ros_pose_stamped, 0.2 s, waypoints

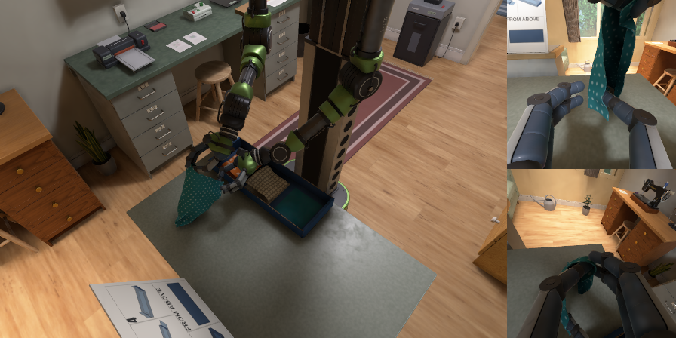R 605 28 226, 80 -36 -48, -21 -92 33, 0, tips 0 -6 146, 12 5 147, -12 3 148. L 545 81 117, 98 0 -19, -2 -99 -11, 21, tips 0 19 145, 12 -19 147, -12 -19 147. Base. Camera 848 657 950, -39 -51 -77, -74 67 -7
right_pose: {position: {x: 0.6052, y: 0.0283, z: 0.2263}, orientation: {x: 0.861, y: -0.013, z: 0.467, w: 0.200}}
right_gripper: {position: 0.0000}
right_thumb: {thumb_x: 0.0000, thumb_y: -0.0061, thumb_z: 0.1463}
right_index: {index_x: 0.0115, index_y: 0.0047, index_z: 0.1475}
right_middle: {middle_x: -0.0115, middle_y: 0.0033, middle_z: 0.1478}
left_pose: {position: {x: 0.5452, y: 0.0807, z: 0.1167}, orientation: {x: -0.771, y: 0.042, z: -0.634, w: 0.035}}
left_gripper: {position: 0.0211}
left_thumb: {thumb_x: 0.0000, thumb_y: 0.0194, thumb_z: 0.1454}
left_index: {index_x: 0.0115, index_y: -0.0186, index_z: 0.1467}
left_middle: {middle_x: -0.0115, middle_y: -0.0189, middle_z: 0.1466}
base: {forward: 0.0000, left: 0.0000, turn_left: 0.000}

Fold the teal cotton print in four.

right_pose: {position: {x: 0.6052, y: 0.0283, z: 0.2264}, orientation: {x: 0.861, y: -0.013, z: 0.467, w: 0.200}}
right_thumb: {thumb_x: 0.0000, thumb_y: 0.0048, thumb_z: 0.1415}
right_index: {index_x: 0.0115, index_y: -0.0042, index_z: 0.1435}
right_middle: {middle_x: -0.0115, middle_y: -0.0057, middle_z: 0.1437}
left_pose: {position: {x: 0.5467, y: 0.0771, z: 0.1167}, orientation: {x: -0.771, y: 0.042, z: -0.634, w: 0.035}}
left_gripper: {position: 0.0122}
left_thumb: {thumb_x: 0.0000, thumb_y: 0.0144, thumb_z: 0.1454}
left_index: {index_x: 0.0115, index_y: -0.0136, index_z: 0.1467}
left_middle: {middle_x: -0.0115, middle_y: -0.0139, middle_z: 0.1466}
